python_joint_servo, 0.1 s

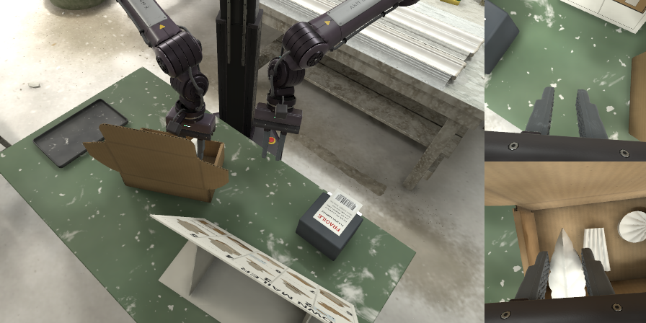R joints 77 -1 -93 50 -73 -17 141, 591 26 947, 19 0 -98, -3 -100 0, 35. L joints 76 53 -95 100 -55 -29 129, 564 229 971, 44 0 -90, 0 -100 0, 24. Torso joints 850. Base. Camera 1128 254 1690, -59 -10 -80, -21 98 3
right.servo_j([1.342, -0.022, -1.614, 0.870, -1.268, -0.298, 2.454])
right.gripper.move(0.035)
left.servo_j([1.332, 0.916, -1.652, 1.743, -0.969, -0.502, 2.251])
left.gripper.move(0.024)
torso.move(0.850)
base.move(0.000, 0.000, 0.000)

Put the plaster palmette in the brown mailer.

right.servo_j([1.337, -0.058, -1.617, 0.831, -1.255, -0.297, 2.435])
right.gripper.move(0.027)
left.servo_j([1.332, 0.913, -1.651, 1.743, -0.971, -0.504, 2.254])
